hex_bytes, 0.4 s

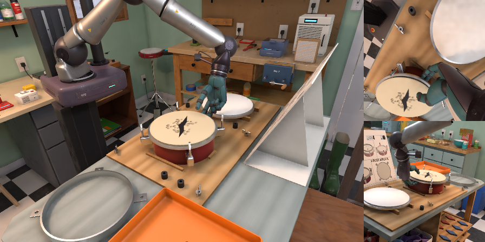R 45 382 721, -54 42 -73, 25 91 34, 39, tips 15 20 124, 24 74 126, 7 74 125, -10 40 66, -21 39 60. Base. Camera 469, -2 50 87, 100 5 0

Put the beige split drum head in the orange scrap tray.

7FD6F57A48428017F495A8008008008008008007F3809803800800800800800800800800800
